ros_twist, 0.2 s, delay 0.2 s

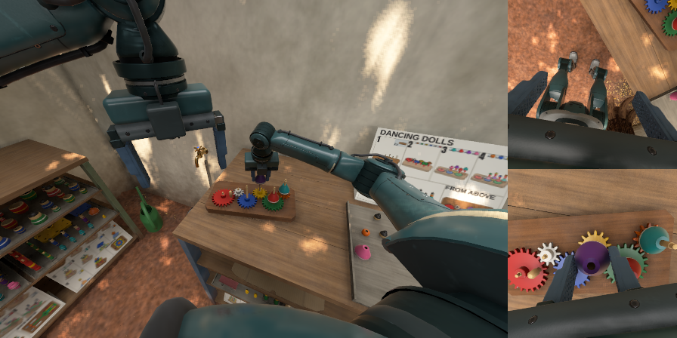R 546 -244 122, 22 -9 -97, -37 -93 0, 42. L 352 -14 377, 0 0 -100, 0 -100 0, 110. Base. Camera 109 -33 548, 72 -30 -62, -39 -92 0

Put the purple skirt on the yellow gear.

right_twist: {linear: {x: 0.000, y: -0.001, z: -0.009}, angular: {x: 0.00, y: 0.00, z: 0.00}}
right_gripper: {position: 0.035}
left_twist: {linear: {x: 0.000, y: 0.000, z: 0.000}, angular: {x: 0.00, y: 0.00, z: 0.00}}
left_gripper: {position: 0.110}
cmd_vel: {linear: {x: 0.000, y: 0.000}, angular: {z: 0.00}}
